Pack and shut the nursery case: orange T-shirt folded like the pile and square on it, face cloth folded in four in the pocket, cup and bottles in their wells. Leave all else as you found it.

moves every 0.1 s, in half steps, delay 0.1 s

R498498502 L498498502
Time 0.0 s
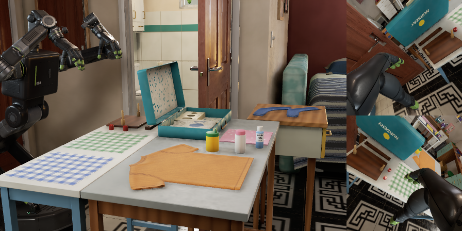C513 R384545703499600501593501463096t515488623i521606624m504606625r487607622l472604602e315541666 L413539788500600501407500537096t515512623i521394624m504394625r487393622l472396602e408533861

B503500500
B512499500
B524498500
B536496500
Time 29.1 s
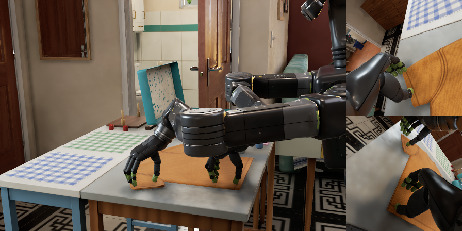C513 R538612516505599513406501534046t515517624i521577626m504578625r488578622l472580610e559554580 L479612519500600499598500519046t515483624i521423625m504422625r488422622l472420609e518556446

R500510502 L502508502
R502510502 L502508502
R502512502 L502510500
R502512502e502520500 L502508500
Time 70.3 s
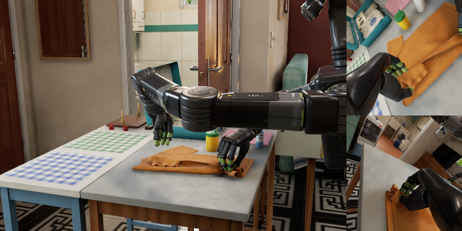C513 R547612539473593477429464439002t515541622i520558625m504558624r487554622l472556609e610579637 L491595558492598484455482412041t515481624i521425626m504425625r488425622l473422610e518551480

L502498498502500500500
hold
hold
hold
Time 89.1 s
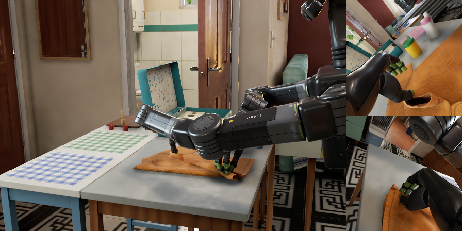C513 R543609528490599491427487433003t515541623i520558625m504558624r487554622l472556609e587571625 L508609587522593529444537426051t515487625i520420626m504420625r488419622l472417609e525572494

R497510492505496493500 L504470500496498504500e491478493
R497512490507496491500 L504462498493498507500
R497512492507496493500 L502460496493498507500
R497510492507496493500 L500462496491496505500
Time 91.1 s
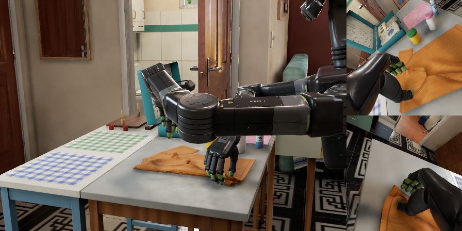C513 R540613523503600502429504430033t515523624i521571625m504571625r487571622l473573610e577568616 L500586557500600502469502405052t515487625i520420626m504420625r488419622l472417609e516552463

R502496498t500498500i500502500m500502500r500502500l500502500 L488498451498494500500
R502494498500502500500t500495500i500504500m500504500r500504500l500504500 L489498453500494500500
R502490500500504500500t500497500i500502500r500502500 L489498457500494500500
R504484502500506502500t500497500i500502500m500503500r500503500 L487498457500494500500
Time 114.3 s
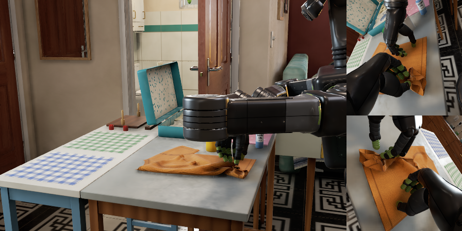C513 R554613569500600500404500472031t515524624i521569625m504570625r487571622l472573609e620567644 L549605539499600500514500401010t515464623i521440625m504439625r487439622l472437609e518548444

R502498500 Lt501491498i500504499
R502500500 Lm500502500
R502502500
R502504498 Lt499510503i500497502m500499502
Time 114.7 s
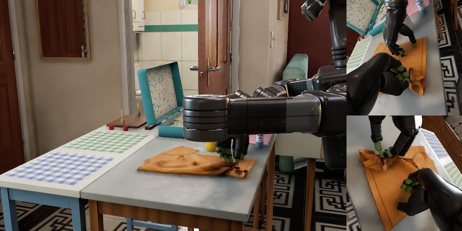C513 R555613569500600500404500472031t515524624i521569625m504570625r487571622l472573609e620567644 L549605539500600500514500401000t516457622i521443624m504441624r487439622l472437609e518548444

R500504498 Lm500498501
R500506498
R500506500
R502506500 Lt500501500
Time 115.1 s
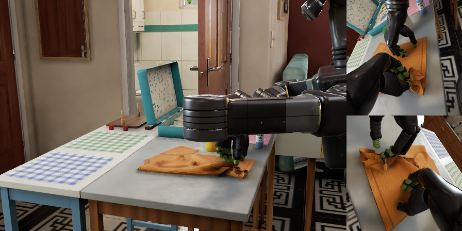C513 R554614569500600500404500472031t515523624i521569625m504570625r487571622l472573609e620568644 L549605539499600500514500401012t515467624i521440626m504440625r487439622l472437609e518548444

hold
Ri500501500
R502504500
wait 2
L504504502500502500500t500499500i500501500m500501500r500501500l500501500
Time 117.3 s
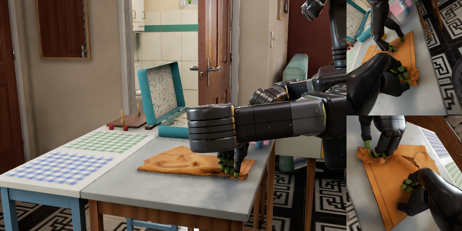C513 R554614569500600500404500472032t515523624i521570625m504570625r487571622l472573609e620568644 L549613532499600500495500400009t515465624i521441625m504441625r487441622l472439609e521552434

Ri500499499r500498500l501498500 L491504475
R502504500t500503500i500497499m500499500r500494500l501494500 L491502473498502500500e511490473
Rt500508499i500495499m500498499 L491502475i500503499e509490477
Rt501510498i500494499m500497499l500496500 L494502483e506494485
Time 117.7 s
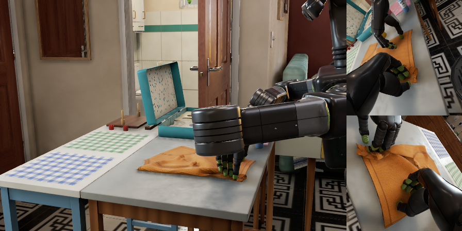C513 R554614569499600500404499472029t515525623i521569625m504569625r487567622l473569609e620568644 L547613528499600500493500400010t515465624i521439626m504441625r487441622l472439609e523550429

Rt500508499r500498500l500498500 Li500504499
Rt500502500r500498500l500498500
Rt499498501i500499501m500499501r500498500l500498500
R502504500t499496501i500500501r500498500l500498500
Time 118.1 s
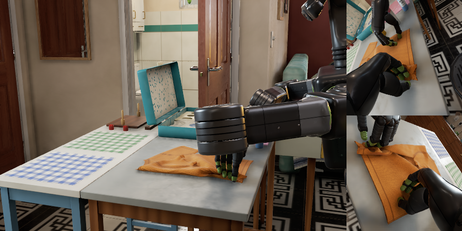C513 R554614569499600500404499472018t516532623i521564625m504566625r487563622l473565609e620568644 L546613526499600500493500400008t515465624i521442625m504441625r487441622l472439609e524550428

Rr500498500l500498500
Rm500499500r500498500l500498500 L502500500i501501500
Rt499496501l500498500 L502500496
L499502488
L498502480
L497502478i499500500
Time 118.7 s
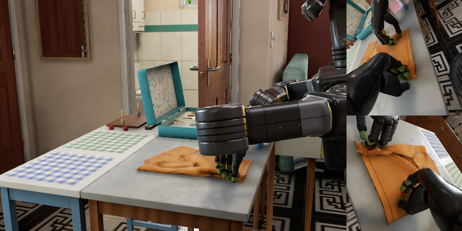C513 R554614568499600500404499472019t516531623i521564625m504565625r487561622l473562609e620569644 L546614525499600500493500400008t515465624i522443625m504441625r487441622l472439609e524550427

Rm500500501 L497502478
L498502480
Rt500496501r500499500 L496502480
L496500480
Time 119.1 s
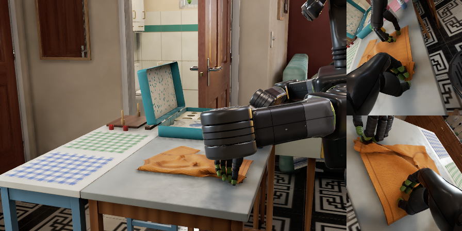C513 R554614568499600500404499472019t515531623i521564625m504565625r487561622l473562609e620569644 L545614521499600500493500400008t515465624i521442625m504441625r487441622l472439609e527550422

L496500480i500499500
L496500480
L494502483500500500500
L494502481
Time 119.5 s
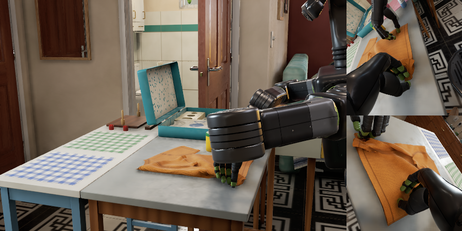C513 R554614568499600500404499472020t515530623i521564625m504565625r487560622l473562609e620568644 L544614516499600500493500400008t515465624i521441625m504441625r487441622l472439609e530550417

L494502485
hold
hold
hold
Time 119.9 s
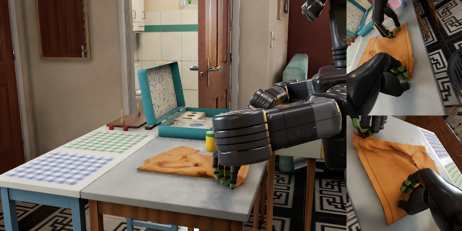C513 R554614568499600500404499472020t515530623i521564625m504565625r487560622l473562609e620569644 L543614515499600500493500400008t515465624i521441625m504441625r487441622l472439609e531550415

L499500490
L498500480
L499498474
L499496474r500499500
L497494470500498500500
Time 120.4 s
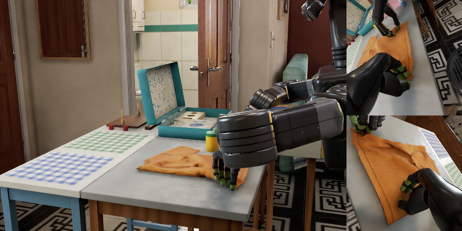C513 R554614568499600500404499472020t515530623i521564625m504565625r487560622l473562609e620569644 L543614511499600500493500400009t515465624i521441625m504441625r487441622l472439609e535550410

L496492468500494500500t500502500i500499500m500498500r500498500l500499500
L497490474500492500500
R504504502 L498486486500492500500t500503500i500498500m500498500r500498500l500498500
L498482496498492500500i500498500
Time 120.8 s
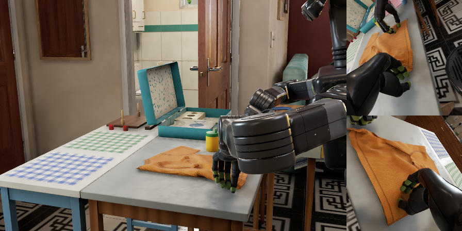C513 R554614568499600500404499472020t515530623i521564625m504565625r487560622l473562609e620568644 L542613505499600500497500400011t515466624i521440625m504440625r487439622l472438609e540550405

R504506502 L498480500498490500500t500503500i500497500m500497500r500497500l500497500
L498478502500490500500r500498500
L498474500500488500500t500503500i500497500m500497500r500497500l500496500e504486498
L494470501500488500500m500498500
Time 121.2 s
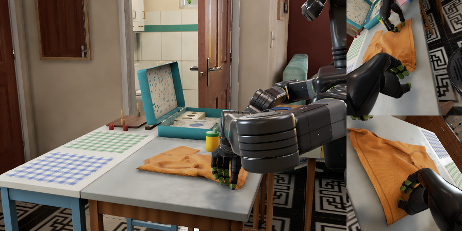C513 R554614568499600500404499472020t516530623i521564625m504565625r487560622l473562609e620568644 L542609505499600500503500400016t515469624i521438625m504437625r487437622l472435609e541549404

L490468503500488500500t500503500i500497500m500497500r500497500l500497500
L489468505500488500500i500497500m500497500r500497500l500498500
L489466507500486500500t500503500i500497500m500497500r500497500l500497500
L489466505500486500500t500503500i500497500m500497500r500497500
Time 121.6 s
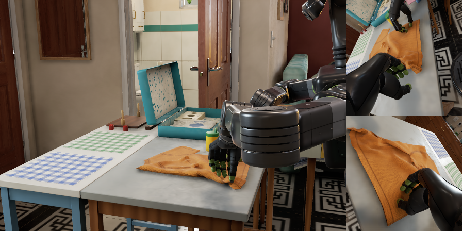C513 R554614568499600500404499472020t516530623i521564625m504565625r487560622l473562609e620568644 L539603506499600500513500401023t515472624i521434625m504434625r487433622l472432609e541546404

R504504502 L487466506500488500500t500503500i500497500m500497500r500497500l501497500
L487470508500490500500t500503501
L489474509500490500500l500498500
L495484507
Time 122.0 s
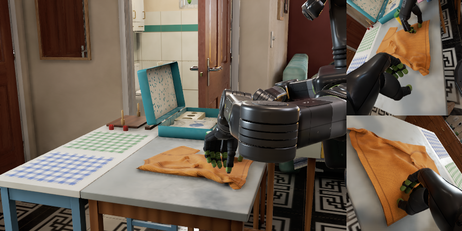C513 R554614568499600500404499472020t516530623i521564625m504565625r487560622l473562609e620568644 L537597507500600500520500402029t514475624i521431625m504431625r487430622l473429609e540544405

R502506502
hold
hold
R504504502
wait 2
L500500502
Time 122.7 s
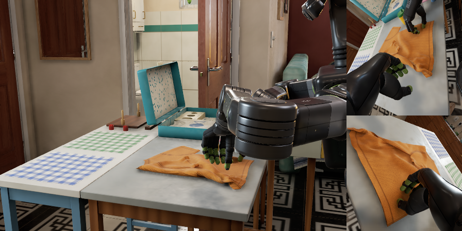C513 R554614569499600500404499472021t516529623i521564625m504565625r487560622l473562609e620568644 L536595507500600500523500403031t514476625i521431625m504430625r487430622l472428609e540544406

hold
R502506502
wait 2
L506498503500508500500t501501500i500499500m500499500r500499500l500499500
L511500507500516500500t501502500i500498500m500498500r500498500l500498500
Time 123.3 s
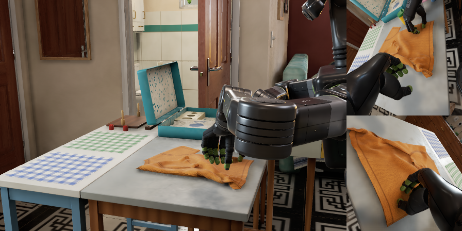C513 R554614569499600500404499472021t516529623i521564625m504565625r487560622l473562609e620568644 L536595508500600500521500402031t515476625i521430625m504430625r487430622l472428609e539544406

L513502511500522502500i500498500m500498500r500498500
R504504502 L516502512502524502500i500498500m500498500r500498500
L516504512502526500500t500502500i500498500m500498500r500498500l500498500
L516506512502526500500i500498500r500498500
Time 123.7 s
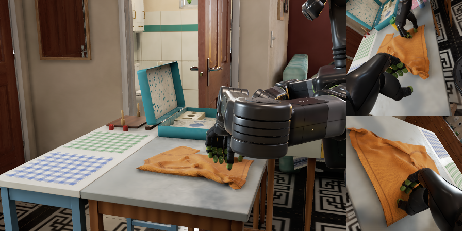C513 R554614569499600500404499472021t516529623i521564625m504565625r487560622l473562609e620568644 L539596510499600501505501400036t515478625i521428625m504428625r487427622l472426609e538544408

L517508510502524500500t500502500i500498500m500498500r500498500l500498500e491496511
L517510508502524500500t500502500l500498500
L515512510502522500500i500498500m500498500r500498500
R502506502 L513516511502520500500t500502500l500498500
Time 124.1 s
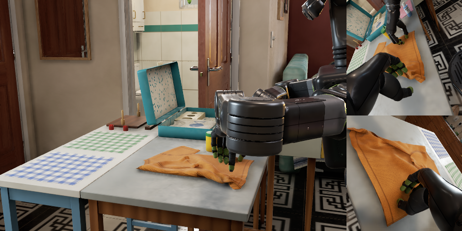C513 R554614569499600500404499472021t516529623i521564625m504565625r487560622l473562609e620568644 L542598512499600502490502401039t515480625i521426625m504426625r487425622l472423609e536544409

L511518509502518500500
L509520507500516500500i500499500m500499500r500499500
L509520505500512500500
L507520505500508500500
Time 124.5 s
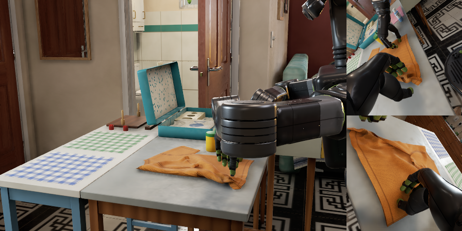C513 R554614569499600500404499472021t516529623i521564625m504565625r487560622l473562609e620568644 L544603514500600503477503403042t515482625i521424625m504424625r487424622l472422609e533546413

R504504502 L506520503500506500500
L504522504
L502526502
L502532502
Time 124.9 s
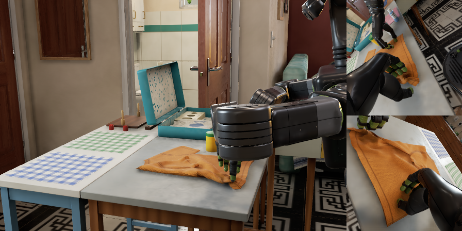C513 R554614569499600500404499472021t516529623i521564625m504565625r487560622l473562609e620568644 L544607514500600503474503403043t515482625i521424625m504424625r487424622l472422609e532547414

L500534502
L500532502
L500520502
L502508500
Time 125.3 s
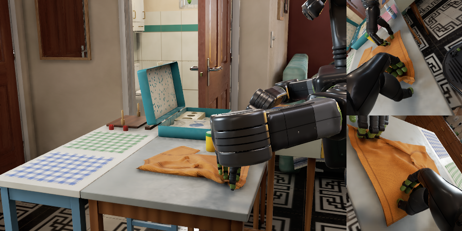C513 R554614569499600500404499472021t516529623i521564625m504565625r487560622l473562609e620568644 L544614515500600503474503403043t515482625i521424625m504424625r487424622l472422609e532551415

L502500500
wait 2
L502498502502500500500t500498500i500502500m500502500r500502500l501501500
L502498504t500496499i500501500m500501500r500506500l501506500
L503498506502500500500t501491499i500504500m500502500
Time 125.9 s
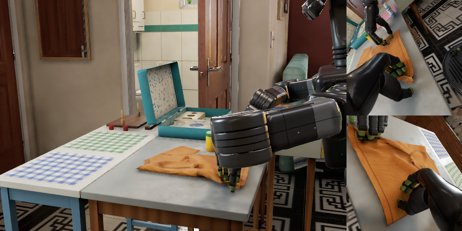C513 R554614569499600500404499472021t516529623i521564625m504565625r487560622l473562609e620568644 L544614515500600504474504403041t515481625i521425625m504425625r487424622l472422609e532551415

L503498506502500500500t500495500i500504500m500505500l500503500
L503498506t500497500i500505500r500503500l500503500
L502498504502502500500t499498500i500505500m500505500r500505500l500504500
L502498504504502500500t500496500i500505500m500505500
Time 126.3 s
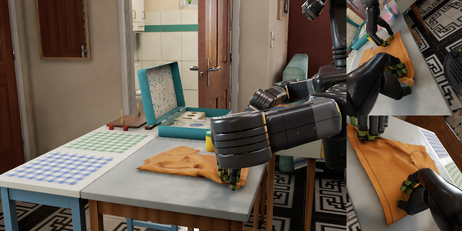C513 R554614569499600500404499472021t516529623i521564625m504565625r487560622l473562609e620568644 L545614516500600505474505404031t515475624i521429625m504429625r487430622l473427610e531551415

L503498506i500505500m500505500r500505500l500505500
L503498506t500497500i500505500m500505500r500504500l500504500
L503498506502500498500t500496500i500505500m500505500r500505500l500505500e496494504
L503498506i500505500m500505500l500504500
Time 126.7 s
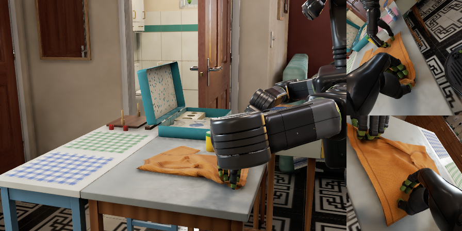C513 R554614569499600500404499472021t516529623i521564625m504565625r487560622l473562609e620568644 L545614517501600506473506404021t515471624i521435625m504435625r487436622l473433610e531552416

L500498504502500500500t500496500
L500498504t500498500m500501500r500504500l500505500
Lt500494498i500504499m500502499r500506500l500506500
Lt501490497i500506498m500504499r500506500l500506500
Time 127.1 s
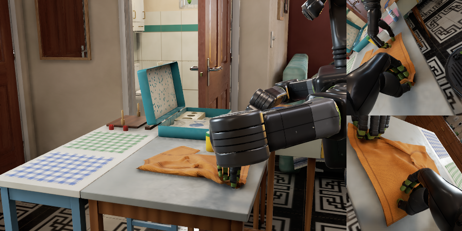C513 R554614569499600500404499472021t516529623i521564625m504565625r487560622l473562609e620568644 L545614518501600508473508404013t515467624i521440625m504439625r487441622l472439610e531551416

Lt501490497
hold
Li500502499r500501500
Lt500497499i499503499r500501500l500501500
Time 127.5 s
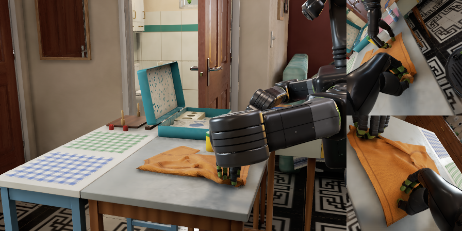C513 R554614569499600500404499472021t516529623i521564625m504565625r487560622l473562609e620568644 L545614518501600508473508404000t516459622i521444624m504443624r487446622l472444610e531551416

Lm500501499
Lt500497499
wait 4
L502494500
L504484500496502500500
L506474499492502503500
L506470499490504503500
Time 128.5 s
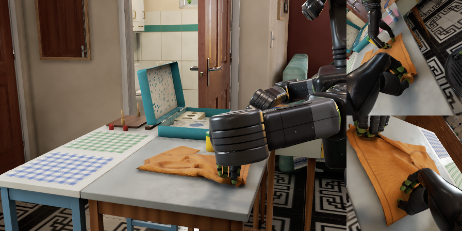C513 R554614569499600500404499472021t516529623i521564625m504565625r487560622l473562609e620568644 L545612518501600505473505404000t516459622i520444624m504444624r487446622l472444610e530550417

L506472501490504503500
L506474501490504503500
L507476505488504503500
L507476507488504503500
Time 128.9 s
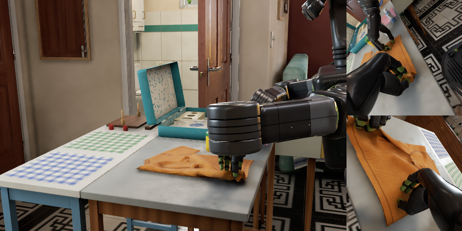C513 R554614569499600500404499472021t516529623i521564625m504565625r487560622l473562609e620568644 L546607517499600499470499405000t516459622i520444624m504444624r487446622l472444610e529547419

L507478511488502503500
L510480515488502503500
L512482517488504503500
L512484517488504503500
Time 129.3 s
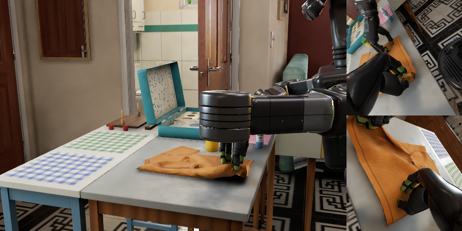C513 R554614569499600500404499472021t516529623i521564625m504565625r487560622l473562609e620568644 L548603520496599490468489406000t516459622i520444624m504444624r487446622l472444610e524542428

L510486515490504503500
L506490513492502503500
L505494509494502503500
L505496506
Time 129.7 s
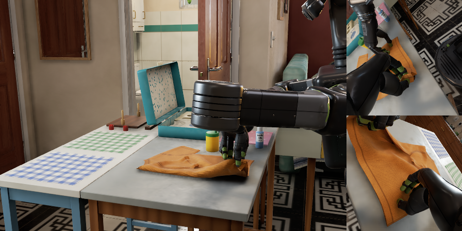C513 R554614569499600500404499472021t516529623i521564625m504565625r487560622l473562609e620568644 L549601523494599484466483407000t516459622i520444624m504444624r487446622l472444610e522539434

hold
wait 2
L500502500498500500500
L502504500494500503500e497488512
L502508502492500503500
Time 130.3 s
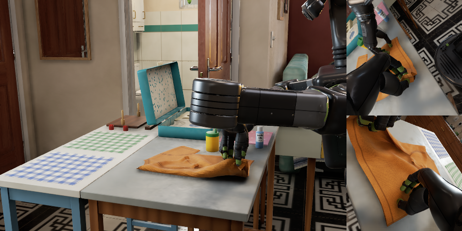C513 R554614569499600500404499472021t516529623i521564625m504565625r487560622l473562609e620568644 L549601523494598483466482408000t516459622i520444624m504444624r487446622l472444610e521538436

L502508502493500505500
R502506500 L502510502491500505500
L502510502489498505500
L504510502488498503500
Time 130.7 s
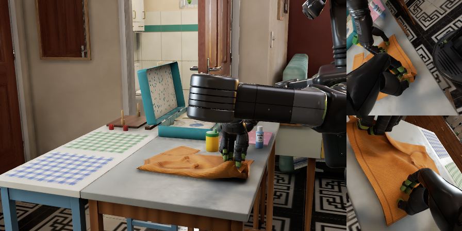C513 R554614569499600500404499472021t516529623i521564625m504565625r487560622l473562609e620568644 L549603523491597477467475409000t516459622i520444624m504444624r487446622l472444610e520536441

R504504502 L504510500488500503500
L502510502487502506500
L502512504487500506500
L505512507487500506500
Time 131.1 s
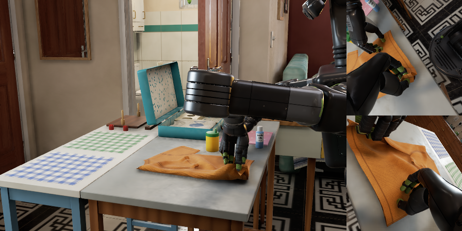C513 R554614569499600500404499472021t516529623i521564625m504565625r487560622l473562609e620568644 L549605523488594468468466412000t516459622i520444624m504444624r487446622l472444610e519535448

Rt499498501 L507512511489500505500
L510510515489500505500
L510510519489500505500
Rl500499500 L510512521489500505500
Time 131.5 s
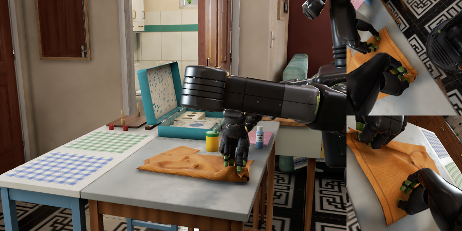C513 R554614569499600500404499472021t516529624i521564625m504565625r487560622l473562609e620568644 L550608525485590460470457415000t516459622i520444624m504444624r487446622l472444610e518534458

Rr500499500 L510514521490500503500
L508508513
L502502504498500500500
hold
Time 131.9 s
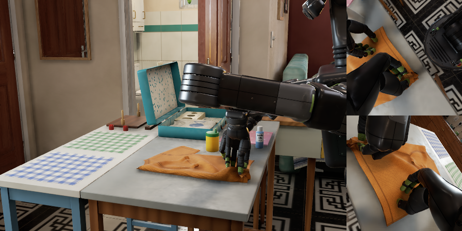C513 R554614569499600500404499472020t516530624i521564625m504565625r487559622l473561609e620568644 L552610529483588455470452418000t516459622i520444624m504444624r487446622l472444610e518534464

hold
L502498500
L502498502
L504498504498500500500e502492514
L505500507
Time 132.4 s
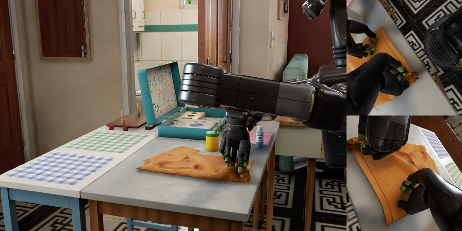C513 R554614569499600500404499472020t516529624i521564625m504565625r487559622l473561609e620568644 L552610529483588455470452418000t516459622i520444624m504444624r487446622l472444610e518534465

Rt499498500m500499500 L505502511496500500500
R502504500 L508500513
L510502513496500502500
L507502511
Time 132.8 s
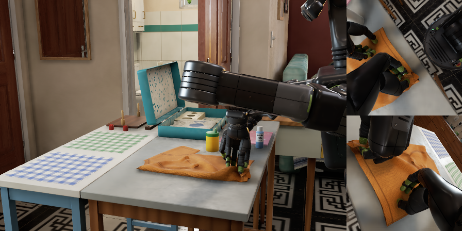C513 R554614569499600500404499472020t516529623i521564625m504564625r487559622l473561609e620568644 L553611531483586453470450419000t516459622i520445624m504444624r487446622l472444610e518534470

L507502509
L507502505498500500500
hold
hold
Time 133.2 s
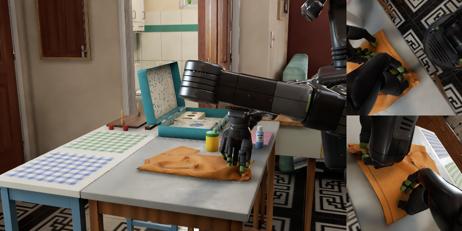C513 R554614569499600500404499472020t516529623i521564625m504564625r487559622l473561609e620568644 L554611533482585451471448420000t516459622i520445624m504444624r487446622l472444610e518534473

L500498498
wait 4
L502498496
hold
hold
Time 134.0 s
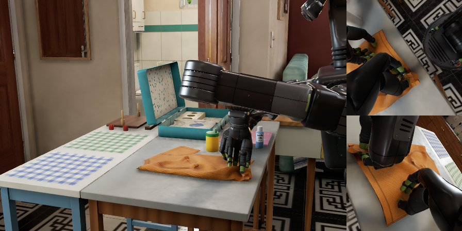C513 R554614569499600500404499472020t516529623i521564625m504564625r487559622l473561609e620569644 L554611533482585451471448420000t516459622i520445624m504444624r487446622l472444610e518534473

hold
L502496500508500497500
L504496502517500494500
L504496502521500494500
L504496500521502494500
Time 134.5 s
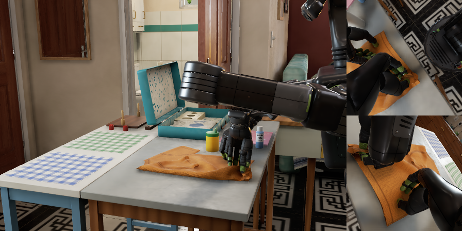C513 R554614569499600500404499472020t516529623i521564625m504564625r487559622l473561609e620569644 L554611534484589458470455416000t516459622i520444624m504444624r487446622l472444610e518535468

L504496500521502492500t500499500i500501500m500499501r500499500l500498500
L506496501519500492500t500505501i501496501m500496501r500494500l500494500
L506496503519500494500t499509502i501493501m500494501r500491500
L507498505519500494500t499509502m500495501l500494500
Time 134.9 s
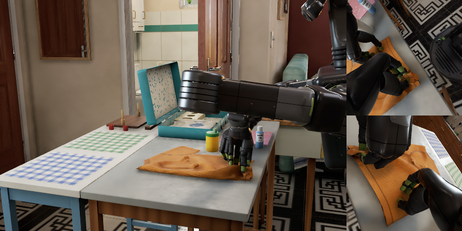C513 R554614569499600500404499472020t516529623i521564625m504564625r487559622l473561609e620568644 L556611535489595471467469411004t516461622i521443625m504442624r487443622l472441610e517539460

L505498506521500492500t500509502i500493501m500494501r500492500l500493500e500516464
L505496507523500491500t500504501i500497501m500497501r500496500
L503496510523502491500t500507500i500494500m500494500r500493500l500492500
L505498509521502492500t500502500i500499500m500499500r500499500l500498500
